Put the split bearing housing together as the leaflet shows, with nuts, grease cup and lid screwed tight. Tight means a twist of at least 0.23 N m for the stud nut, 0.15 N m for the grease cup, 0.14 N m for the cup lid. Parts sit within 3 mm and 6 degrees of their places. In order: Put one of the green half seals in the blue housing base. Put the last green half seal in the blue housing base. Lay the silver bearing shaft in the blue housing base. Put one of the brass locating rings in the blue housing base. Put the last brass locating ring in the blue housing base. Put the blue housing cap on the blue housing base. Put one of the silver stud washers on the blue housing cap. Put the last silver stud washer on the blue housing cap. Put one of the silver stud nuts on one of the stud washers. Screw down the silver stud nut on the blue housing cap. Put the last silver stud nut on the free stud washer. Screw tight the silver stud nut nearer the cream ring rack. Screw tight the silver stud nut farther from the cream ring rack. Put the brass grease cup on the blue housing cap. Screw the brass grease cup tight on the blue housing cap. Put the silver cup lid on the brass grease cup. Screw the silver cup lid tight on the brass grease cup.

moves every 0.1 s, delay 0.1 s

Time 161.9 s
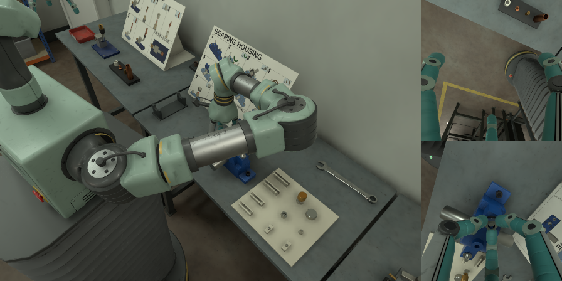C549 R513675409500600500584500555013t500485646i513507645m488508645e544601347 L356618512500600500600500505142t500582647i571459647m429459647e316588461

R500499498500570500500
R500499499500572500500m504496498
R500499499500573500500
R500499499500574500500
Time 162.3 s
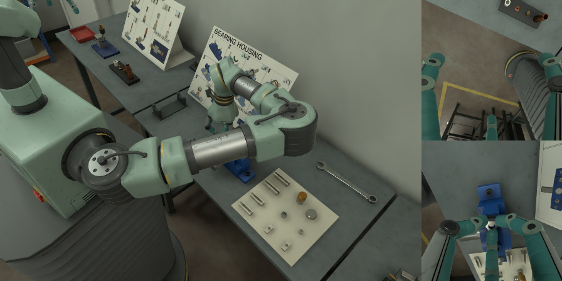C549 R513675409500600499600500491013t500485646i513507645m488508646e544604347 L356618512500600500600500505142t500582647i571459647m429459647e316588461

R500499499500574500500
R500499498500574500500
R500499498500574499500
R500499498500574499500
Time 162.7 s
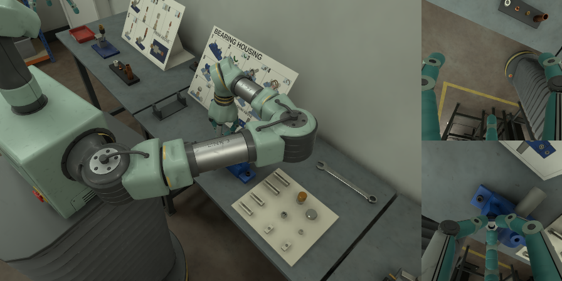C549 R513675409499600500554500416013t500485646i513507645m488507646e545610346 L356618512500600500600500505142t500582647i571459647m429459647e316588461

R500500499500574499500
R500500499500574500500
R501500499501574500500
R501500498500574500500
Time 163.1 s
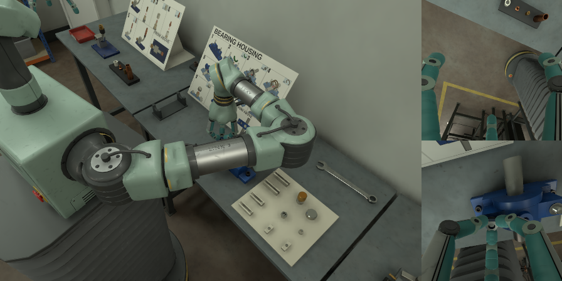C549 R512675409500600500476500403013t500485646i513508645m488507646e545615346 L355618512500600500600500505142t500582647i571459647m429459647e316588461

R501500498500574500500
R501500498500574500500
R501500498500574500500
R500500499500573500500
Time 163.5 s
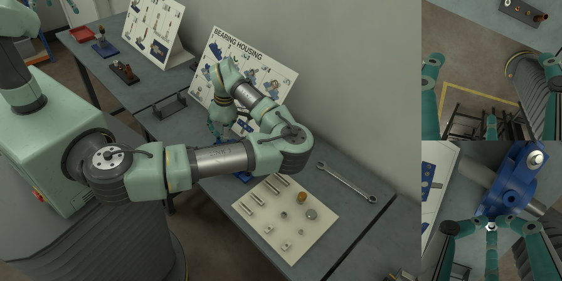C549 R513675409500600500418500442013t500485646i512508645m487507646e545619346 L355618512500600500600500505142t500582647i571459647m429459647e316588461

R500500499500573500500
R500500499500573500500i496496498m506496497
R500499499500574500500
R500499499500574500500
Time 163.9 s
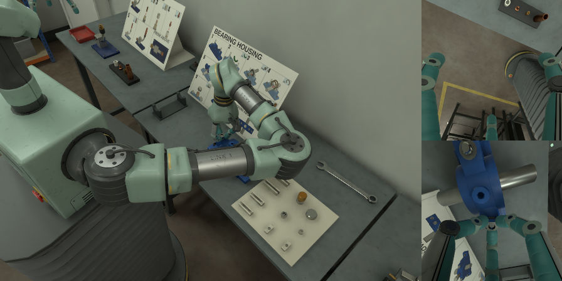C549 R513675409500600500404500529013t500486646i513507646m488508646e545626347 L356618512500600500600500505142t500582647i571459647m429459647e316588461

R500500498500574500500
R500500498500574500500e496523505
R500500498500570500500e495523506
R500500498500551500500
